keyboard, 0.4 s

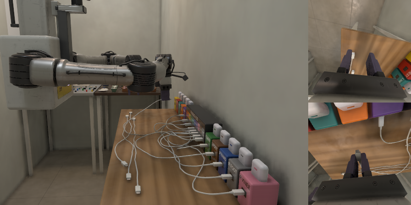R 56 221 1165, 5 100 1, 8 0 -100, 12. L -113 227 1351, -1 100 5, 100 0 10, 40. Base. Camera 333, 0 21 98, 100 -1 0

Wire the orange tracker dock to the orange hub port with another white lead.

R> x12 B -1 -1 0.0
